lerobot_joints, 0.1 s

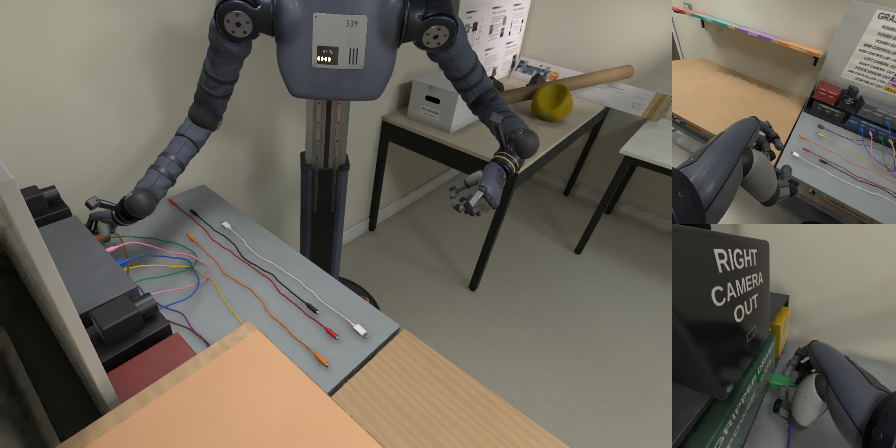R joints -22 22 22 78 -26 -68 146, 207 -652 51, 30 -45 -84, -76 -65 8, 5, tips 17 33 106, 18 60 108, 7 45 63, -10 43 56, -22 42 51. L joints -29 43 17 119 94 -56 2, 358 254 294, -12 -75 -65, -99 16 -1, 13, tips 17 -27 107, 17 -67 108, 6 -44 74, -10 -40 66, -21 -39 60. Torso joints 882. Base. Camera 1105 -101 786, -80 10 -59, 8 99 6
{"right_j1.pos": -21.8, "right_j2.pos": 21.7, "right_j3.pos": 22.0, "right_j4.pos": 78.3, "right_j5.pos": -26.1, "right_j6.pos": -67.9, "right_j7.pos": 145.7, "right_grip.pos": 5, "right_thumb_x.pos": 16.6, "right_thumb_y.pos": 32.9, "right_thumb_z.pos": 106.1, "right_index_x.pos": 17.9, "right_index_y.pos": 60.2, "right_index_z.pos": 108.4, "right_middle_x.pos": 6.6, "right_middle_y.pos": 45.1, "right_middle_z.pos": 62.8, "right_ring_x.pos": -9.9, "right_ring_y.pos": 43.1, "right_ring_z.pos": 56.2, "right_little_x.pos": -22.3, "right_little_y.pos": 41.8, "right_little_z.pos": 50.5, "left_j1.pos": -29.0, "left_j2.pos": 42.7, "left_j3.pos": 17.3, "left_j4.pos": 118.7, "left_j5.pos": 94.0, "left_j6.pos": -56.0, "left_j7.pos": 1.7, "left_grip.pos": 14, "left_thumb_x.pos": 16.8, "left_thumb_y.pos": -27.2, "left_thumb_z.pos": 106.6, "left_index_x.pos": 17.2, "left_index_y.pos": -66.8, "left_index_z.pos": 107.9, "left_middle_x.pos": 6.5, "left_middle_y.pos": -43.7, "left_middle_z.pos": 74.5, "left_ring_x.pos": -9.9, "left_ring_y.pos": -39.7, "left_ring_z.pos": 66.5, "left_little_x.pos": -21.4, "left_little_y.pos": -39.0, "left_little_z.pos": 59.9, "t1.pos": 882.5, "forward.pos": 0.0, "left.pos": 0.0, "turn_left.pos": 0.0}

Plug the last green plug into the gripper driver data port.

{"right_j1.pos": -20.8, "right_j2.pos": 22.1, "right_j3.pos": 21.8, "right_j4.pos": 77.2, "right_j5.pos": -26.1, "right_j6.pos": -67.6, "right_j7.pos": 145.5, "right_grip.pos": 0, "right_thumb_x.pos": 19.5, "right_thumb_y.pos": 49.6, "right_thumb_z.pos": 97.3, "right_index_x.pos": 22.0, "right_index_y.pos": 43.2, "right_index_z.pos": 98.0, "right_middle_x.pos": 6.6, "right_middle_y.pos": 45.2, "right_middle_z.pos": 62.7, "right_ring_x.pos": -10.1, "right_ring_y.pos": 42.4, "right_ring_z.pos": 56.0, "right_little_x.pos": -22.0, "right_little_y.pos": 41.9, "right_little_z.pos": 50.4, "left_j1.pos": -28.8, "left_j2.pos": 42.8, "left_j3.pos": 17.0, "left_j4.pos": 118.8, "left_j5.pos": 93.8, "left_j6.pos": -55.9, "left_j7.pos": 2.0, "left_grip.pos": 14, "left_thumb_x.pos": 16.8, "left_thumb_y.pos": -27.2, "left_thumb_z.pos": 106.6, "left_index_x.pos": 17.2, "left_index_y.pos": -67.0, "left_index_z.pos": 107.9, "left_middle_x.pos": 6.5, "left_middle_y.pos": -43.8, "left_middle_z.pos": 74.6, "left_ring_x.pos": -9.9, "left_ring_y.pos": -39.7, "left_ring_z.pos": 66.6, "left_little_x.pos": -21.3, "left_little_y.pos": -39.0, "left_little_z.pos": 60.0, "t1.pos": 882.4, "forward.pos": -0.1, "left.pos": 0.0, "turn_left.pos": 0.0}
